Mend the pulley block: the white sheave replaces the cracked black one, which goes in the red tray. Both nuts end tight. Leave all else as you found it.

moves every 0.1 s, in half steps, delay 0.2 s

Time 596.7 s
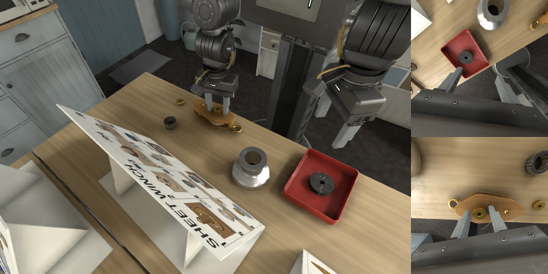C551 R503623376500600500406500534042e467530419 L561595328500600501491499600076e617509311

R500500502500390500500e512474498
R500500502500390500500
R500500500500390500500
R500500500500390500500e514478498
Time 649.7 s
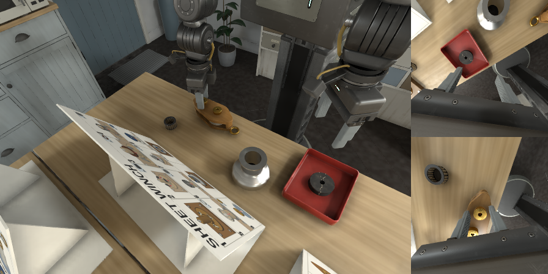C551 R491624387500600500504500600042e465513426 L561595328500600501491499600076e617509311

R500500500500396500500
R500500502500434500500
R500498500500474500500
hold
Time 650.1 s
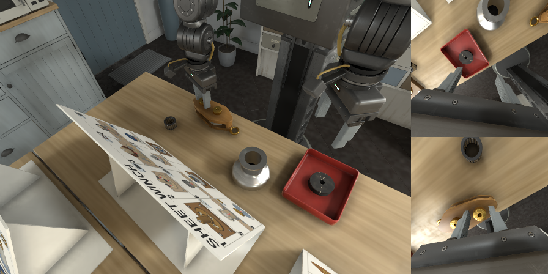C551 R491624387500600500441500581042e467511426 L561595328500600501491499600076e617509311

R500500500500500500460
R500500500500502500460
R500500500500502500462
R500500500
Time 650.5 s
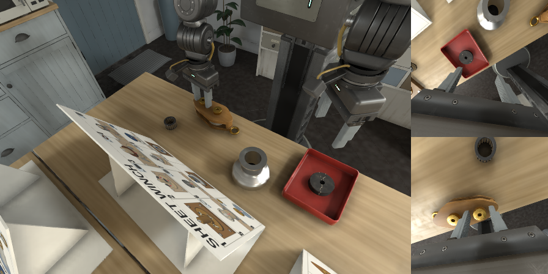C551 R491624387500600500432500574031e468511426 L561595328500600501491499600076e617509311

hold
hold
R500502500500512500500
R500506500500528500500
R500506500500562500500
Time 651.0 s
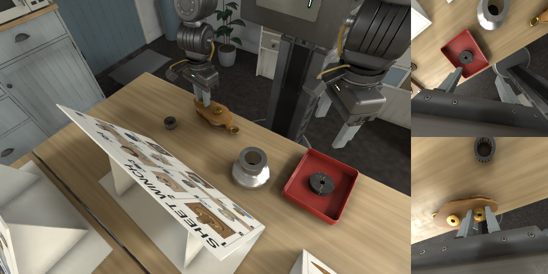C551 R491624387500600500433500574026e467511426 L561595328500600501491499600076e617509311

R500506500500594500500e486516502
R500506500500612500500
R500506500500618500500
R500506500500616500500
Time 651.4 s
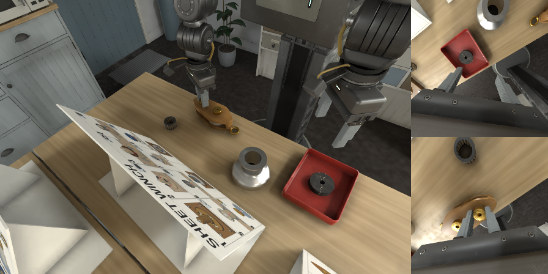C551 R491624387500600500477500597026e465513426 L561595328500600500491499600076e617508311

R500506500500616500500e486522502
R500506498500616500500
R500506498500616500500
R500506498500618500500
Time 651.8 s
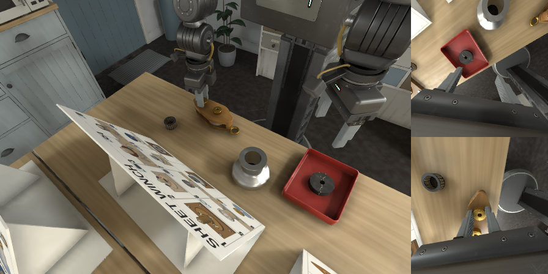C551 R491624387500600500556500583026e462517427 L561595328500600501491499600076e617508311

R500506498500616500500e488522502
R500506498500616500500
R499506496500616500500
R497506496500618500500
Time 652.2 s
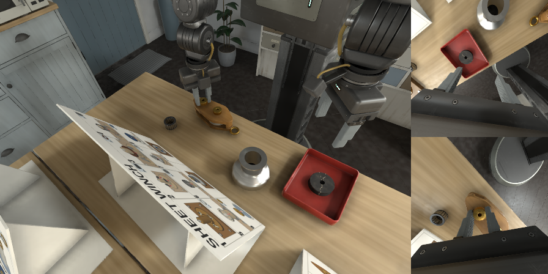C551 R491624387500600500597500525026e459521428 L561595328500600500491500600076e617508311

R498506498500618500500e492522501
R498506498500618500500
R498506498500616502500
R498506498500616500500
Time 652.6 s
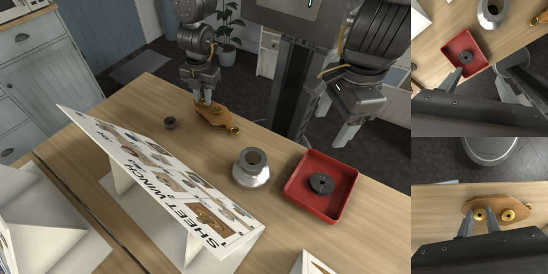C551 R491624387500600500578500437026e457526429 L561595328500600501491499600076e617509311

R498504498500618500500e492522501
R498504498500618500500
R498504500500618500500e496514501
R498504500500616500500e504498497
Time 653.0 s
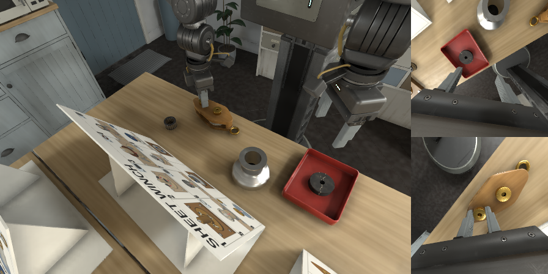C551 R491624387500600500517500402026e455529429 L561595328500600500491499600076e617509311

R498504502500616500500
R498504502500616500500e500502500
R498504502502614500500e504494497
R498504502502616500500
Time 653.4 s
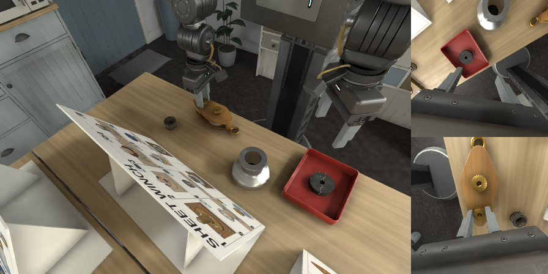C551 R491624387500600499431499428026e455530429 L561595328500600501491499600076e617509311

R498504502500616500500e496514501
R500506502500618500500
R501506504500610500500
R501506504500570500500
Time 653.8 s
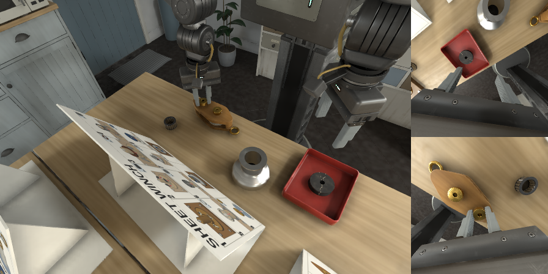C551 R491624386500600500400500501026e455532429 L561595328500600501491499600076e617508311

R500506502502528500500
hold
hold
hold
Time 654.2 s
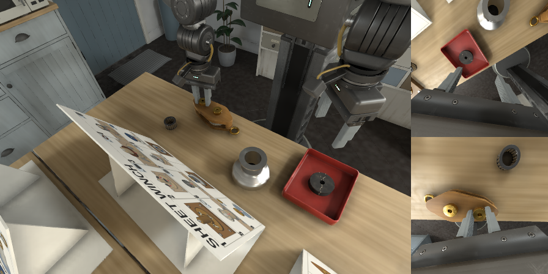C551 R491624386500600500409500542026e454534429 L561595328500600501491499600076e617508311

R502502502500500500516e502490500
R502500502e504482499
Re502490500
R500500502502494500500e506490497
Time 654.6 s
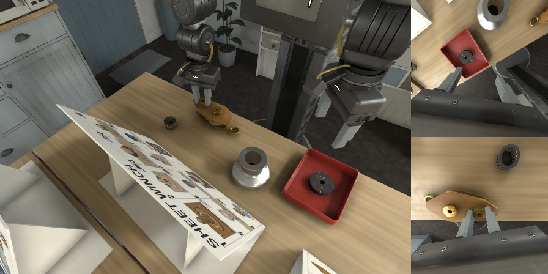C551 R491624386500600500409500542027e455532429 L561595328500600501491499600076e617508311

R500500502500456500500e508476499
R500498500500416500500
R500498502500396500500
R500500500500392500500
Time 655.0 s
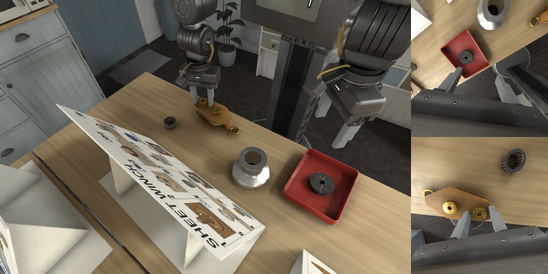C551 R491624387500600500402500522042e456530429 L561595328500600501491499600076e617509311

R500500502500390500500
R498500500500390500500
R500498500500390500500
R500500502500392500500
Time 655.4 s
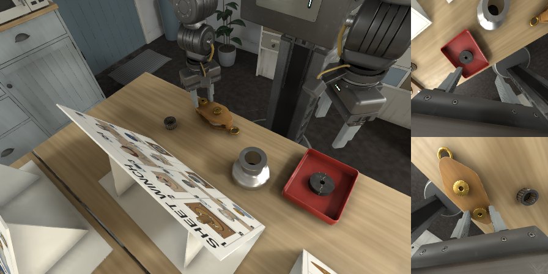C551 R491624387500600500421500439042e457526429 L561595328500600501491499600076e617509311

R500500502500392500500e512480496
R500500502500392500500
R500498500500390500500
R500500500500390500500
